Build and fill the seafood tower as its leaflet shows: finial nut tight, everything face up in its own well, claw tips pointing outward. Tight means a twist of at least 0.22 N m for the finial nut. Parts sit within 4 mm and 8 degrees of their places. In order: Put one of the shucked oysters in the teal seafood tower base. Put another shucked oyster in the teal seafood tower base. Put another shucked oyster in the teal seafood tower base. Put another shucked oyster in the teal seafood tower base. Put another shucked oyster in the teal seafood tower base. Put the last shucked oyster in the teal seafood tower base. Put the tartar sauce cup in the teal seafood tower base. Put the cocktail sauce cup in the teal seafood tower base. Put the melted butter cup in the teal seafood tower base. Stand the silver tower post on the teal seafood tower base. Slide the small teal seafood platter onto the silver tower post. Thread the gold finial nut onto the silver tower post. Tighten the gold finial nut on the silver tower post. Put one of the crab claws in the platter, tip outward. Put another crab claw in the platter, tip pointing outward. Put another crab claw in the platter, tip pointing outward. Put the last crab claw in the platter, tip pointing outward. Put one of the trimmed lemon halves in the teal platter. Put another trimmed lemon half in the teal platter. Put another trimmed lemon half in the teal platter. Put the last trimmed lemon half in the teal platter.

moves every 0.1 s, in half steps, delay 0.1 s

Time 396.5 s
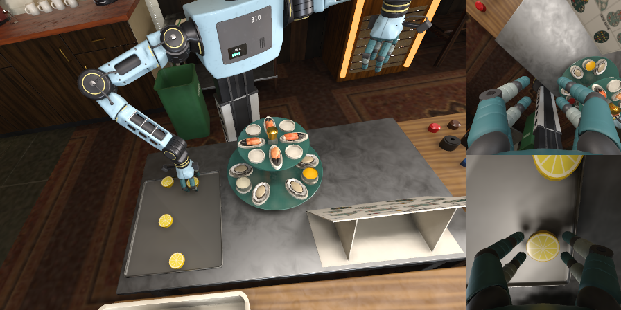C550 R427699382500600502500498600055t519464631i519536631m481536631r481464631e379589406 L593606415498600503435501424040t518529631i519472632m481472631r481529631e616573484

Rt500505500i500495500m500495500r500505500
Rt500505500i500495500m500495500r500505500
Rt500505500i500495500r500505500
Rt500505500i500495500m500496500r500505500
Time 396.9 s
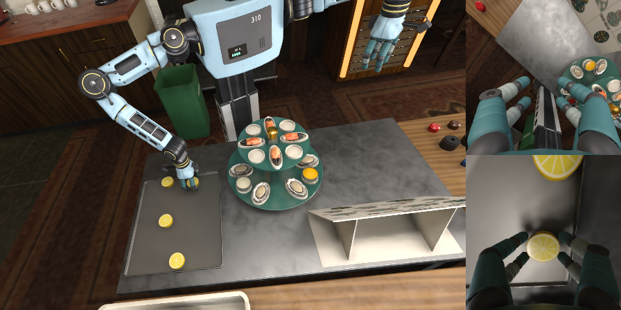C550 R427700382500600502500498600043t519471631i519530631m481530631r481470631e379589406 L593606415498600503435501424040t518529631i519472632m481472631r481529631e616573484

Rt500505500i500494500m500496500r500505500
Rt500502500i500494500m500496500r500505500
Ri500498499m500499500r500501500
Rt500504499i500493498m500495499r500506499
Rt500508498i500488497m500490498r500511497
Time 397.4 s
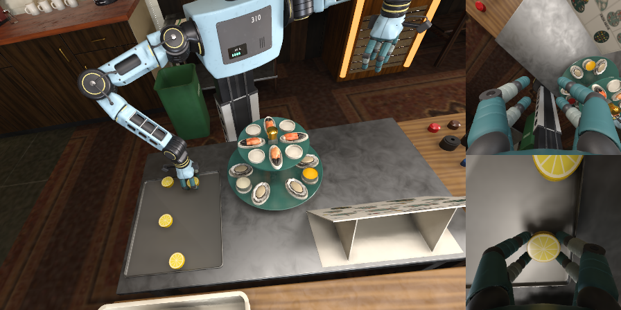C550 R427699382500600502500498600036t519474631i519526632m481527631r481474631e379589406 L593606415498600503435501424040t518529631i519472632m481472631r481529631e616573484

Rt500510497i500486496m500487497r500514496
Ri500486496
Rt500505499i500491498m500492498r500508498
hold
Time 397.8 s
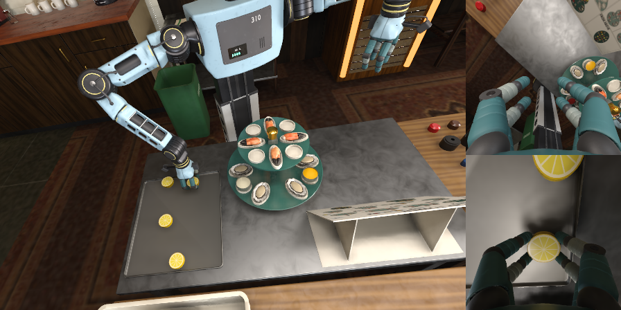C550 R427700382500600502500498600033t519476631i519525631m481526631r481476631e379589406 L593606415498600503435501424040t518529631i519472632m481472631r481529631e616573484

hold
hold
hold
R502498501
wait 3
R500490503
R500480503
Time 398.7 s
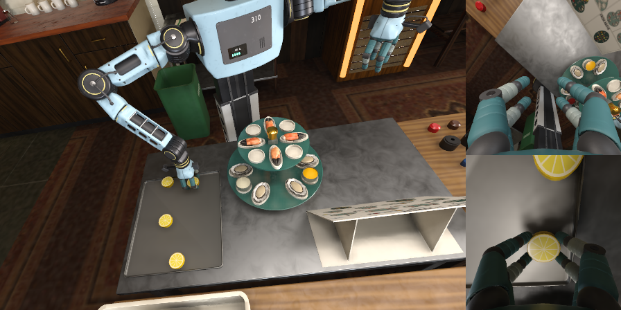C550 R427699382500600502500498600033t519476631i519525631m481526631r481475631e379589406 L593606415498600503435501424040t518529631i519472632m481472631r481529631e616573484

R500462503
R502446501
R510424497
R521408491t500506498i500489497m500491497r500509497
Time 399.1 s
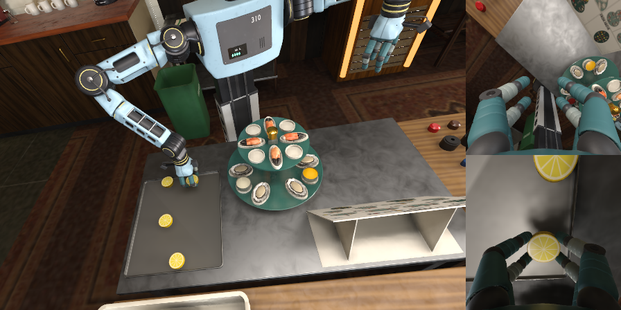C550 R427694382500600502500498600033t519476631i519525631m481526631r481475631e378586408 L593606415498600503435501424040t518529631i519472632m481472631r481529631e616573484

R535398483t500507498i500488497m500489497r500511497
R545396478t500508498i500487496m500488497r500512497
R552396473
R554398473
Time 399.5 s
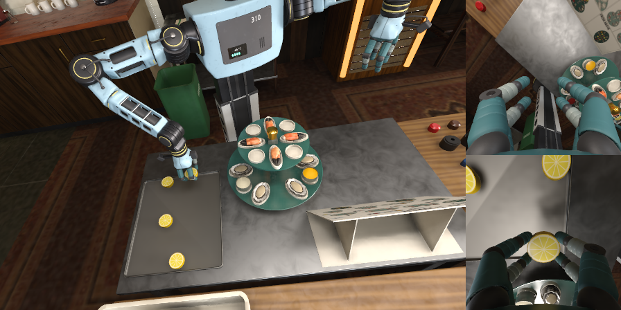C550 R432678380500600501500499600033t519476631i519525631m481525630r481476631e376581411 L593606415498600503435501424040t518529631i519472632m481472631r481529631e616573484

R556400471
R556402474
R560402482
R567404492
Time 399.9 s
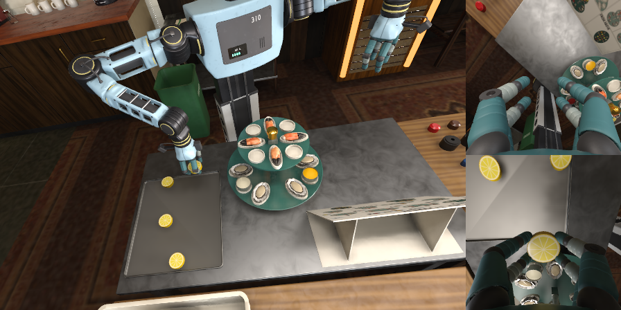C550 R441661375500600501500499600032t519476631i519525631m481525630r481476631e377582409 L593606415498600503435501424040t518529631i519472632m481472631r481529631e616573484

R576408508
R579412520e537514438
R580414529
R581416531
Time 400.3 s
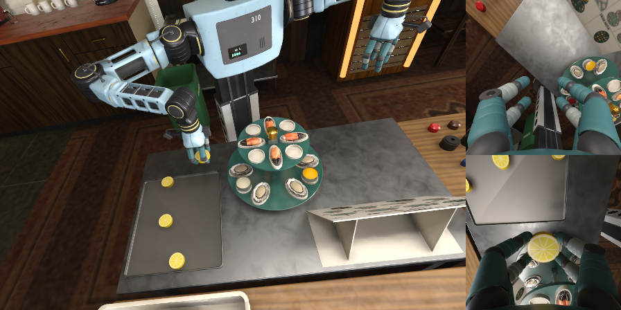C550 R453646375500600501500499600032t519476631i519525631m481525630r481476631e381584401 L593606415498600503435501424040t518529631i519472632m481472631r481529631e616573484

R583424535
R588432539e576500422
R597450543
R605468546
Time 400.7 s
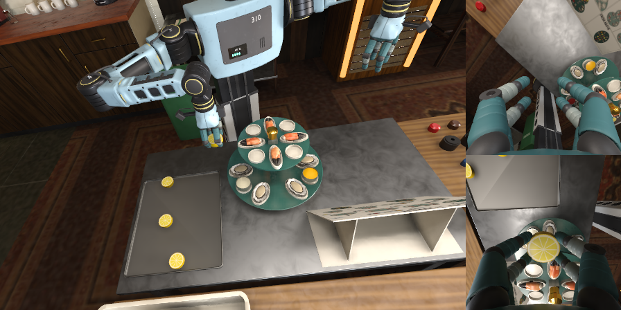C550 R467633380500600501500499600032t519476631i519524631m481525630r481476631e391585390 L593606415498600503435501424040t518529631i519472632m481472631r481529631e616573484

R608486549
R608496549e620506436
R608498549
R608496546
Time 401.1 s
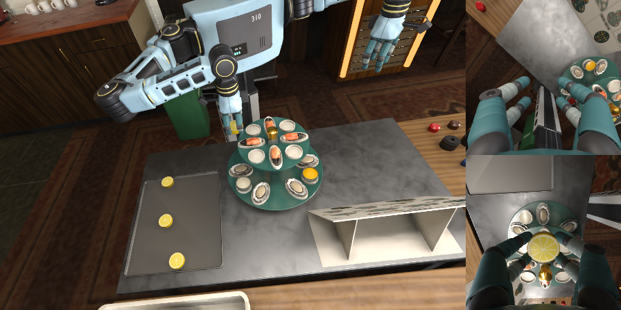C550 R485629388499600502500498600032t519476631i519524631m481525630r481476631e410586377 L593606415498600503435501424040t518529631i519472632m481472631r481529631e616573484

R609496547
R609500547
R609502547
R610502545
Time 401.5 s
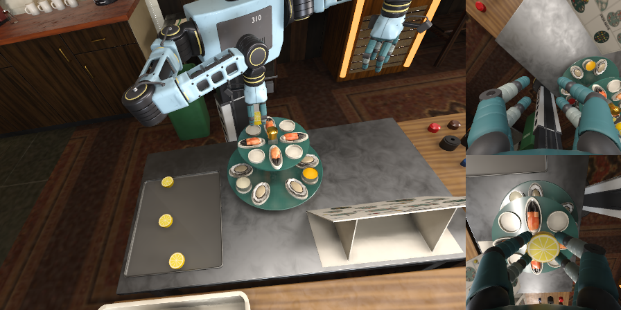C550 R503629395499600502500498600032t519476631i519524631m481525630r481476631e432587371 L593606415498600503435501424040t518529631i519472632m481472631r481529631e616573484

R607510543
R599522540
R574542531
R545558520
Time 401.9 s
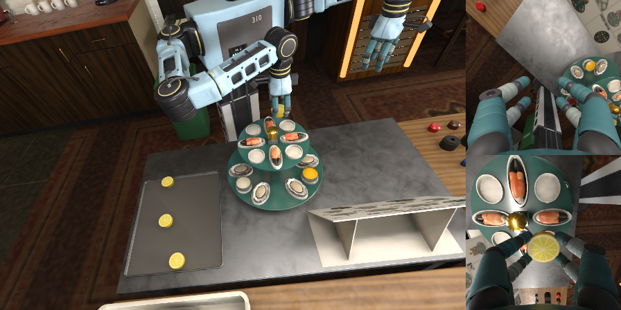C550 R522630402498600502500498600032t519476631i519524631m481525630r481476631e452587371 L593606415498600503435501424040t518529631i519472632m481472631r481529631e616573484

R519564508
R504558501
R498542499
R498526499
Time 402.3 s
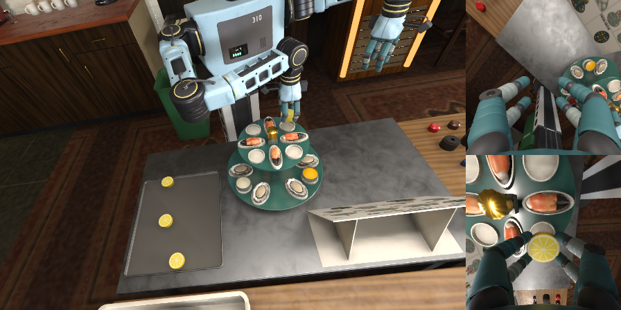C550 R528640405499600502500498600032t519476631i519524631m481525630r481476631e458591373 L593606415498600503435501424040t518529631i519472632m481472631r481529631e616573484

hold
Rt499504499i501492498m501493498r501508498
R497502500i501492498m501493498r501508498
Ri501492498m501492498r501508498
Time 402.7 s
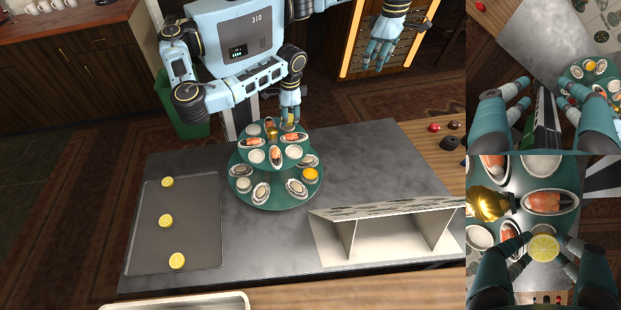C550 R528644404500600502500498600032t519476631i519524631m481525630r481476631e457592373 L593606415498600503435501424040t518529631i519472632m481472631r481529631e616573484

Ri501492498m501492498r501508498
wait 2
R496498502
hold
R494498501
hold
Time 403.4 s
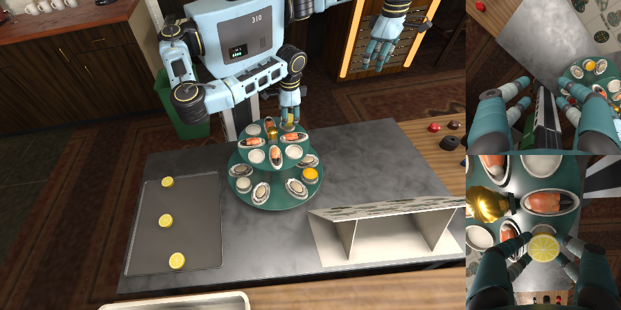C550 R528644404500600502500498600032t519476631i519525631m481525630r481476631e457593373 L593606415498600503435501424040t518529631i519472632m481472631r481529631e616573484

hold
hold
R496506502
R495514504
R495518504
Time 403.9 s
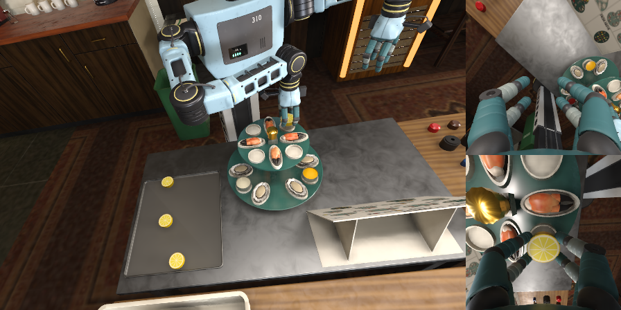C550 R528644404500600502500498600032t519476631i519525631m481525630r481476631e457593373 L593606415498600503435501424040t518529631i519472632m481472631r481529631e616573484

R496516502
R497510500
R497506500
hold
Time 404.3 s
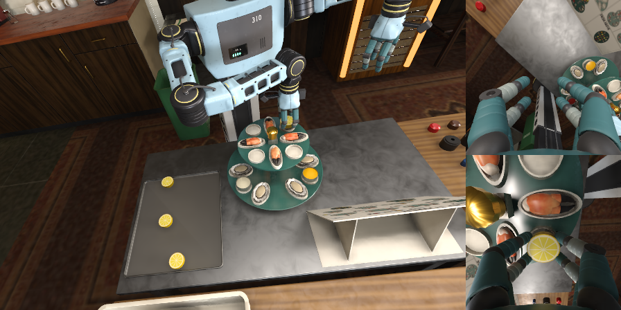C550 R527647404500600502500498600032t519476631i519525631m481525630r481476631e456594373 L593606415498600503435501424040t518529631i519472632m481472631r481529631e616573484

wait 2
Rt500503500i501494499m501494499r501506499
Rt500501500i500498500m500498500r500502500
Rt500499500i500501500m500501500r500499500
Rt500497500i500503500m500503500r500497500
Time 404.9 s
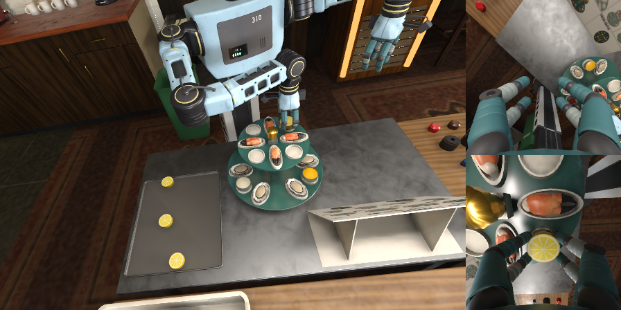C550 R527647404500600502500498600034t519475631i519525631m481526631r481475631e456594373 L593606415498600503435501424040t518529631i519472632m481472631r481529631e616573484

Rt500495500i500505500m500505500r500495500
Rt500491500i500509500m500509500r500491500
Ri500507500m500507500r500493500
Rt500495500m500504500
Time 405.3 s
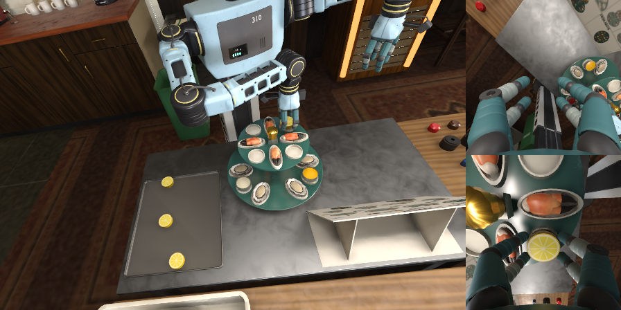C550 R527647404500600502500498600046t519469631i519531631m481532631r481469631e456594373 L593606415498600503435501424040t518529631i519472632m481472631r481529631e616573484

Rr500498500
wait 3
R496488502
R496474502
R496452502
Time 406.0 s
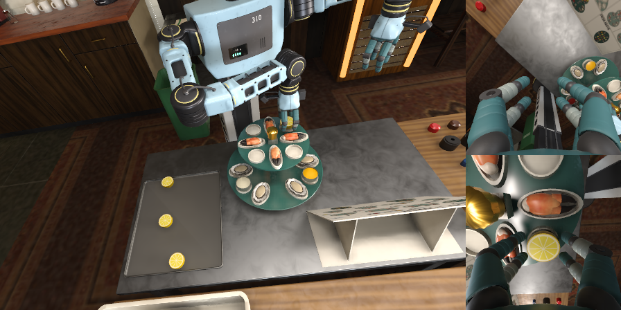C550 R527647405500600502500498600052t519466631i519534631m481534631r481466631e456594373 L593606415498600503435501424040t518529631i519472632m481472631r481529631e616573484

R494436501
R479424492
R457422481
R430442467
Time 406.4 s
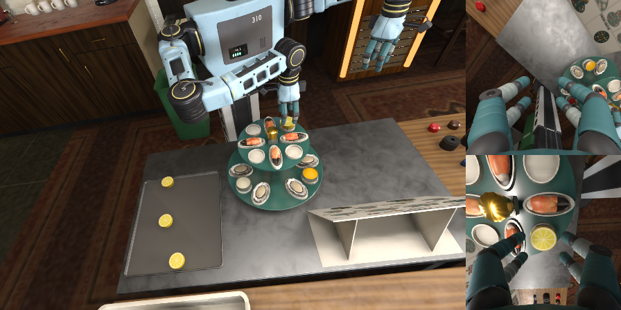C550 R526638404500600502500498600052t519466631i519534631m481534631r481466631e456590373 L593606415498600503435501424040t518529631i519472632m481472631r481529631e616573484

R408468456
R396488449
R391498446
R391504446
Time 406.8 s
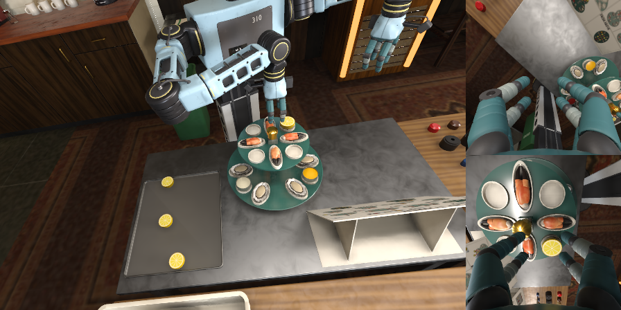C550 R514630398501600502500498600052t519466631i519534631m481534631r481466631e442587370 L593606415498600502435501424040t518529631i519472632m481472631r481529631e616573484

R391506446
R391506446
R391504446
R391506446
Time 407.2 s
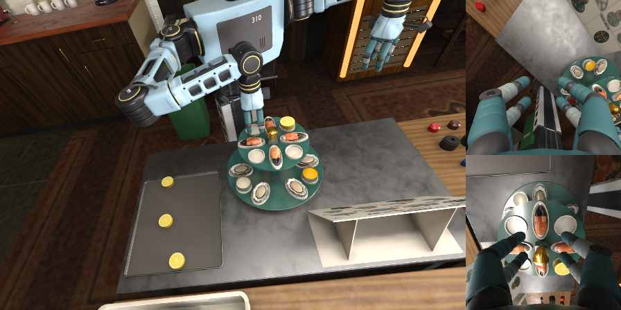C550 R496631388501600502500498600052t519466631i519534631m481534631r481466631e421587373 L593606415498600502435501424040t518529631i519472632m481472631r481529631e616573484

R390512447
R390520447
R392530451m500501500
R396542452
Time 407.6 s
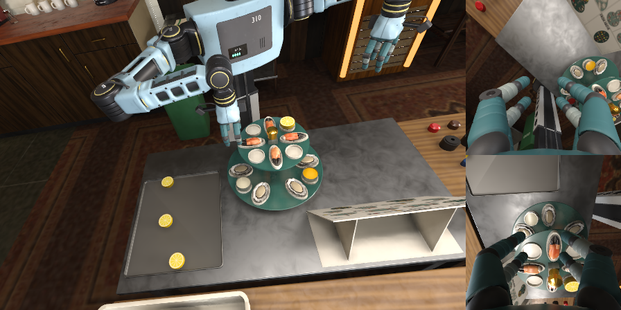C550 R478633379501600502500498600052t519466631i519534631m481534631r481466631e402587381 L593606415498600503435501424040t518529631i519472632m481472631r481529631e616573484

R402550451i500501500r500499500
R405554454
R405554454t500499500
R406554456r500499500
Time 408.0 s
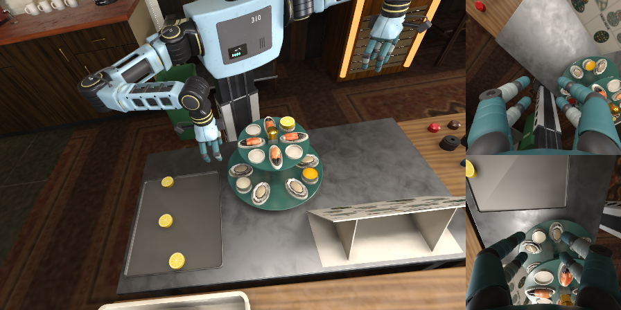C550 R462640370501600502500498600053t519466631i519535631m481535631r481466631e388586393 L593606415498600503435501424040t518529631i519472632m481472631r481529631e616573484

R405554454i500501500m500501500r500499500
R405554454
R404554452t500499500r500499500
R404556455
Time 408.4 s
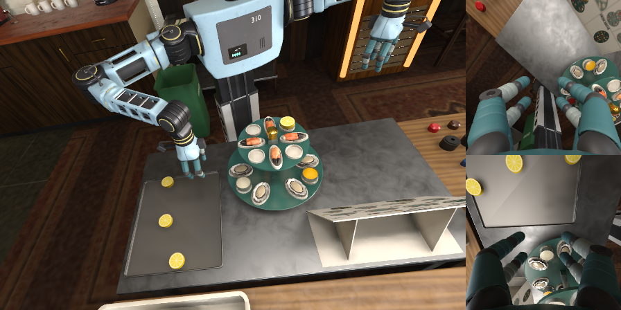C550 R446650362500600502500498600054t519465631i519535631m481535631r481465631e381584401 L593606415498600503435501424040t518529631i519472632m481472631r481529631e616573484

R404558455i500501500m500501500r500499500
R408560456
R411562455t500499500r500499500
R414564455
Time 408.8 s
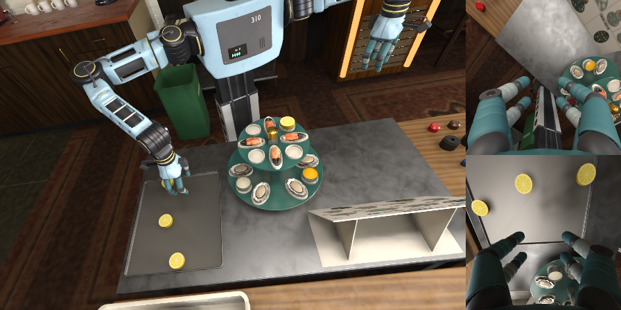C550 R430660354500600503500497600055t519464631i519536631m481536631r481464631e379583406 L593606415498600503435501424040t518529631i519472632m481472631r481529631e616573484

R413568457i500501500m500501500r500499500
R415572461
R418576463
R429584468
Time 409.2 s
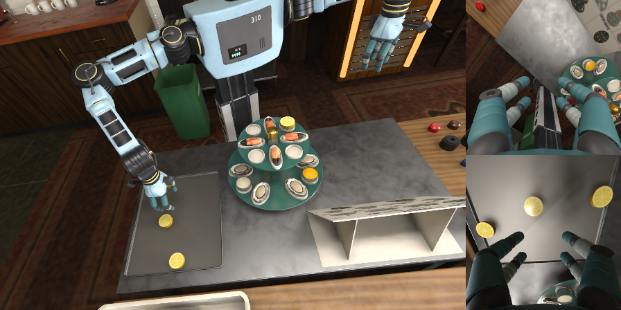C550 R415671347500600503500497600057t519463631i519536631m481536631r481464631e379585405 L593606415498600503435501424040t518529631i519472632m481472631r481529631e616573484

R440590474
R463592483
R484588491e527532466
R498576499
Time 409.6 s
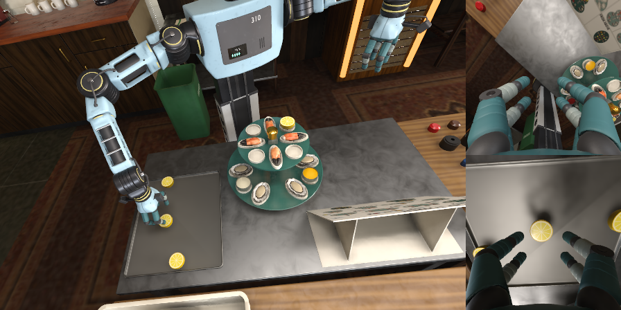C550 R404686342500600503500497600057t519463631i519537631m481536631r481464631e382590401 L593606415498600502435501424040t518529631i519472632m481472631r481529631e616573484

R504558498
R504540501
R502526501
R502514501
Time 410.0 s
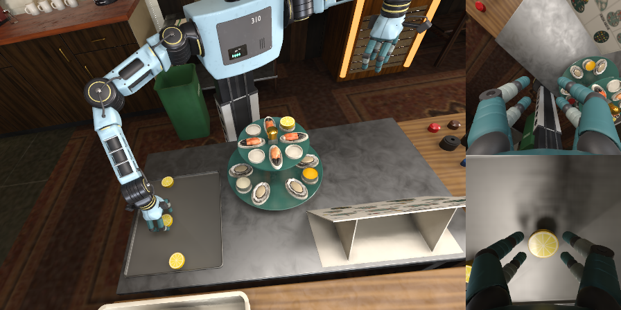C550 R404697341500600502500498600057t519463631i519537631m481536631r481464631e386594397 L593606415498600503435501424040t518529631i519472632m481472631r481529631e616574484

hold
hold
Rt500505500i500495500m500495500r500505500
hold
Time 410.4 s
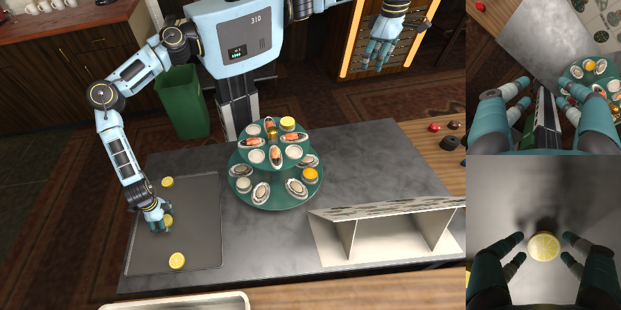C550 R404699341500600502500498600057t519463631i519537631m481536631r481464631e387595396 L593606415498600503435501424040t518529631i519472632m481472631r481529631e616574484

Ri500495500r500505500
Rt500505500i500495500m500495500r500505500
Rt500505500i500495500m500495500r500505500
Rt500505500i500495500r500505500
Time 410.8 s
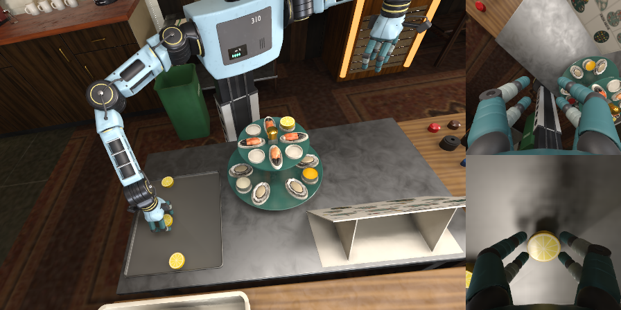C550 R404699341500600502500498600047t519469631i519532631m481532631r481468631e387595396 L593606415498600503435501424040t518529631i519472632m481472631r481529631e616574484

Rt500505500i500495500m500495500r500505500
Rt500505500i500495500m500496500r500505500
Rt500505500i500495500m500495500r500505500
Rt500501500i500498500m500499500r500502500
